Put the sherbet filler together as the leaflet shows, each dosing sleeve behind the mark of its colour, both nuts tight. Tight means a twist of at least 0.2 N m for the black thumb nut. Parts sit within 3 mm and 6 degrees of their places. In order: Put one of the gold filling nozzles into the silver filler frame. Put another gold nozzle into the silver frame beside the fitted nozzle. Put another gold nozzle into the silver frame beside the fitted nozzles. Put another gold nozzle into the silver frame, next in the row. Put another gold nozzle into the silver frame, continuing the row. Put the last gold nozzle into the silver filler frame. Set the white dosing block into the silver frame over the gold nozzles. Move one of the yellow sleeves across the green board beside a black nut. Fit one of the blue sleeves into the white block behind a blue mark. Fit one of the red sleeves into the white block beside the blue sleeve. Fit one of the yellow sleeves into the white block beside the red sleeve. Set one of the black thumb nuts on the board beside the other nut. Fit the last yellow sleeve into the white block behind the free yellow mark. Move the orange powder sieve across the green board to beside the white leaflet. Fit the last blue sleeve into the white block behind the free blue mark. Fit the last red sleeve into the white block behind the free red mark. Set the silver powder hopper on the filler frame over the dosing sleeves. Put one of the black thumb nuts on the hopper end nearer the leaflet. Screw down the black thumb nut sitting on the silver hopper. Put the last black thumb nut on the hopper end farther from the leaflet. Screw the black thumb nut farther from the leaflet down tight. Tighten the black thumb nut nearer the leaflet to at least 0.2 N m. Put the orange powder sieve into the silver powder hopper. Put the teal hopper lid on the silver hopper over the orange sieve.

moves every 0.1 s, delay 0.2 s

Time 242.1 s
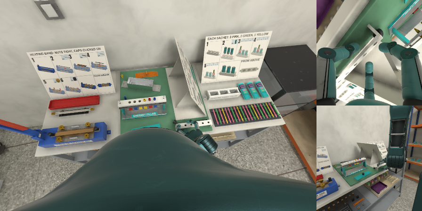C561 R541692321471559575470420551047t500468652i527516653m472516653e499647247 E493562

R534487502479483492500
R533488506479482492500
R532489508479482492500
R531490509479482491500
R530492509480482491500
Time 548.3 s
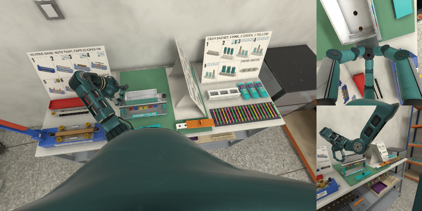C561 R449666348517598497437508422017t500482651i514508650m486508649e469630288 E493562

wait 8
R500500501500501500500t500519490i479487486m520488487
R500500501500498500500t500506498i493496497m506496497
R500499501500484500500t500499500i501500500m499500500
R501499500500468500500t500499500
R501500500500458501500t500498499i501500499m499501499
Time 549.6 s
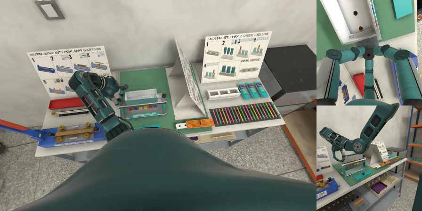C561 R449666348517598497439508421019t500481651i515509651m486508650e469630288 E493562

R501500499500459501500t500503499i496498499m502499500
R501500499501474500500t500514494i483490491m516491492
R500500500501493500500t500524488i471483481m527484482
R500501501500516500500t500526485i469482476m531482476
R500501501499532500500t500522487i471483479m528484480
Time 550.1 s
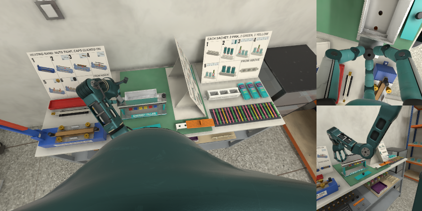C561 R449666348516599507491508401020t500481651i516509651m484509650e477637280 E493562

R500501501499541500500t500516492i477487486m520488487
R500500500500540500500t500512494i482490490m516491491
R500500500500526499500t500504498i494496497m506497497
R500500499500508499500t500499500i500500499m499500500
R500500499500485500500i501500500
